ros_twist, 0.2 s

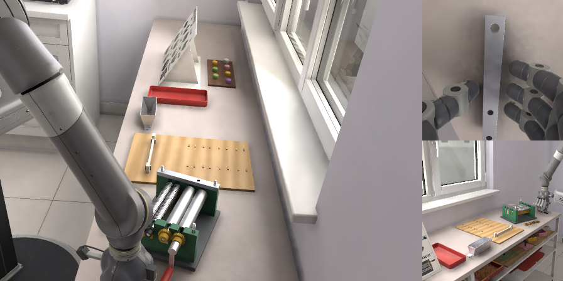R 613 -123 36, 1 0 -100, -16 99 -1, 34, tips 0 -30 176, 30 27 178, 0 27 178, -30 28 178. Base. Camera 961 -597 858, -32 78 -54, 89 44 10

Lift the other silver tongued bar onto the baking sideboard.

twist: {linear: {x: -0.001, y: 0.005, z: 0.104}, angular: {x: 0.00, y: 0.00, z: 0.00}}
gripper: {position: 0.034}
thumb: {thumb_x: 0.000, thumb_y: 0.000, thumb_z: 0.000}
index: {index_x: 0.000, index_y: 0.000, index_z: 0.000}
middle: {middle_x: 0.000, middle_y: 0.000, middle_z: 0.000}
ring: {ring_x: 0.000, ring_y: 0.000, ring_z: 0.000}
cmd_vel: {linear: {x: 0.000, y: 0.000}, angular: {z: 0.00}}
